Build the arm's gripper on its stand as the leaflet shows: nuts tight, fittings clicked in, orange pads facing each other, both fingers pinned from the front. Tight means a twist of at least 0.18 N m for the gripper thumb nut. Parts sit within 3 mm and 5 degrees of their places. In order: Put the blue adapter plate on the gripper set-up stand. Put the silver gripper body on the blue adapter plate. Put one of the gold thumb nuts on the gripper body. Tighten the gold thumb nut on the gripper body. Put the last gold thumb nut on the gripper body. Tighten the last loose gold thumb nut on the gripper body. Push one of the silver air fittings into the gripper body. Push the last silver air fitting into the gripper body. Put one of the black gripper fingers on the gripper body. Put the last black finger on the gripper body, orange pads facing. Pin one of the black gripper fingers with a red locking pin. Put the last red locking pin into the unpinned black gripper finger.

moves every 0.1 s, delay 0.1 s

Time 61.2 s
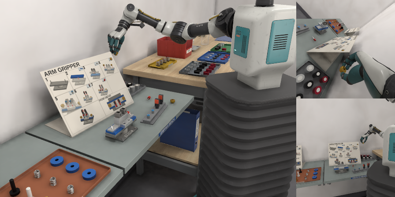C524 R452586610477597494460485410016t515533623i524565625m506562624r490543556l478542551e542560610

R502478499e497480496
R501478498e497480496
R501478498e497480496
R502479499e497480497
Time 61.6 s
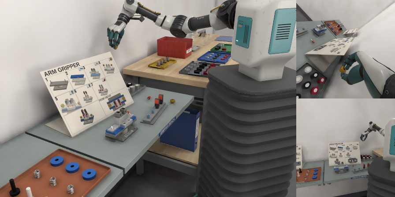C524 R451577610477597494460485410016t515533623i524565625m505562624r490543556l478542551e542552609

R502479499t502514495m501496498e497480497
R502479498e497480497
R502482498e498481498
R502487499t502515495e499483498
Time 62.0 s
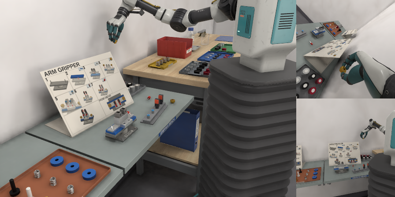C524 R451569610477597494460485410016t515533623i524565625m506562624r490543556l478542551e542544609

R502493499t502516494i498488496m500495498
Rt502517494
R502499498
Rt503518494m499494498
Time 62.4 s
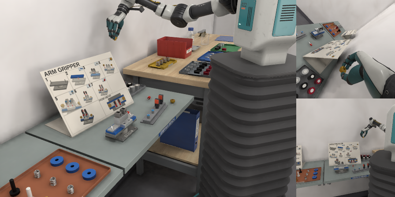C524 R452566610477597494460485410016t515533623i524565625m507562624r490543556l478542551e542539609

hold
hold
B498502506
B494507520
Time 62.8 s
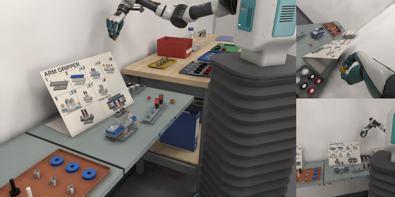C524 R451566610477597494460485410016t515533623i524565625m506562624r490543556l478542551e542539609

B489513537
Rt502517494m500495498 B484518551
R505495496501500500500 B482520559
B482520559
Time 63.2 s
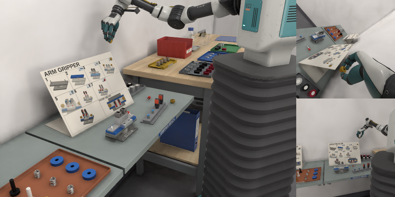C524 R447566595477597492467484407016t515533623i524565625m506562624r490543556l478542551e538539599

R502498501 B484518553
B488513539
B494507520
hold
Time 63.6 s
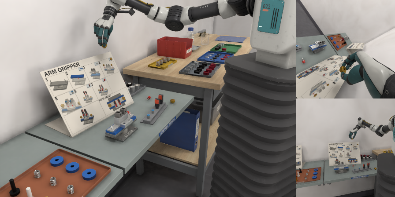C524 R445565560479597489484485402016t515533623i524565625m506562624r490543556l478542551e532539581

hold
hold
hold
R504496497500500500500
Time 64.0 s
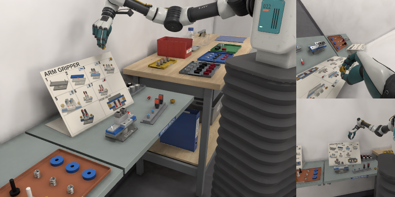C524 R444566559480597488485485402016t515533623i524565625m506562624r490543556l478542551e532539580

hold
hold
hold
R503502495503505499500
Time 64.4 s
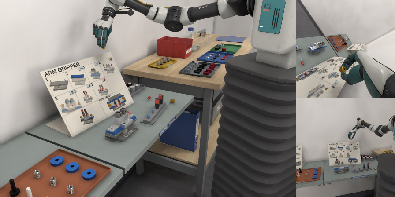C524 R444566558480597488485485402016t515533623i524565625m506562624r490543556l478542551e532539580

R505506490506510499500
R507509489506511499500
R506511490505510499500
R505512491504509499500
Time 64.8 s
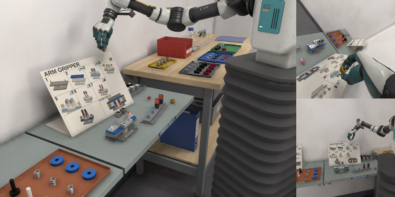C524 R445569556480598497474492404016t515533623i524565625m506562624r490543556l478542551e536540585

R504513492504509499500
R504513492504509498500
R504514491504509498500
R504514491505509498500
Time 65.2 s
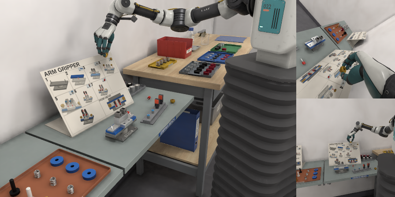C524 R447575553483598505461498408016t515533623i524565625m506562624r490543556l478542551e539543587

R504513492505509498500
R504513491504509498500
R504513491504509498500
R504514492505509498500
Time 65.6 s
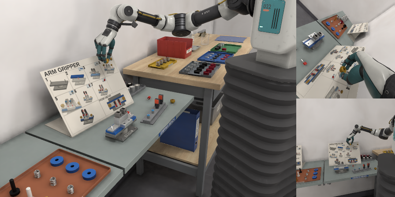C524 R448582550487598514449505414016t515533623i524565625m506562624r490543556l478542551e540549585

R503513492505509498500
R503513491504509497500t502516495m501496499
R503513491504509497500
R503514492504509497500
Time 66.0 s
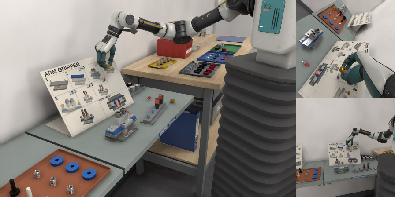C524 R449588547493597521439513422016t515533623i524565625m506562624r490543556l478542551e540557579

R503514493504508497500
R503513493504508497500t502515495
R504513492504509497500t502514495i498489496m500496498
R504513492504509497500t502514496m500497499
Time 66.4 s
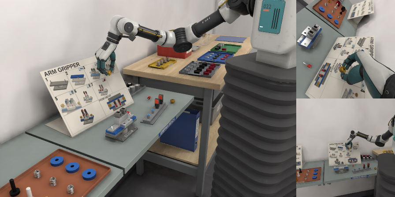C524 R450595544501596527430520431016t515532624i524565625m507562624r490543556l478542551e539564570

R504513492504509496500
R504513492503509496500t502516494m500496498
R503513492503509497500
R503513492503509497500
